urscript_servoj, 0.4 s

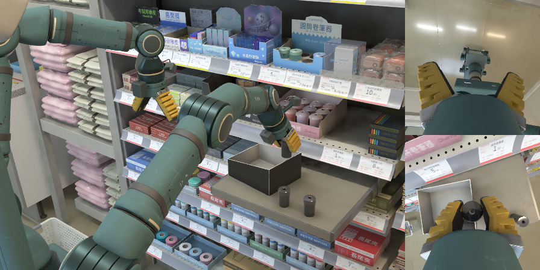R joints -15 63 -11 51 -28 42 33, 810 -92 148, 51 -8 -86, -15 -99 0, 29. L joints -21 17 -1 99 -20 72 27, 494 107 312, 0 0 -100, 0 -100 0, 87. Torso joints 181. Camera -276 -734 796, 67 60 -44, 64 -77 -7
servoj([-0.2607, 1.0995, -0.1845, 0.8980, -0.4953, 0.7396, 0.5734]) # right
rq_move(169) # right
servoj([-0.3609, 0.3017, -0.0129, 1.7271, -0.3427, 1.2544, 0.4793]) # left
rq_move(1) # left
set_torso([0.181])

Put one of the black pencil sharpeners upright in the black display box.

servoj([-0.2873, 1.3132, -0.1747, 0.5717, -0.4717, 0.8719, 0.5911]) # right
rq_move(180) # right
servoj([-0.3614, 0.3009, -0.0125, 1.7278, -0.3423, 1.2548, 0.4799]) # left
